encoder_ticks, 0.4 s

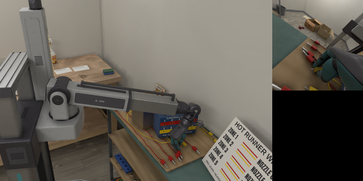R joints 5 80 234 -20 -109 155, 664 -133 879, 7 -10 -99, -94 -34 -3, 1, tips -1 39 119, 22 51 120, 7 58 124, -8 29 65, -17 31 57. Torso joints 704. Base. Camera 255 -1260 1884, 13 87 -48, 99 -14 1
2106,2958,234,1817,803,3817,1,-1,39,119,22,51,120,7,58,124,-8,29,65,-17,31,57,704,0,0,2048

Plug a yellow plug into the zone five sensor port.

2108,2958,235,1812,805,3814,0,21,81,94,19,33,111,4,33,109,-8,29,64,-17,31,58,704,0,0,2048
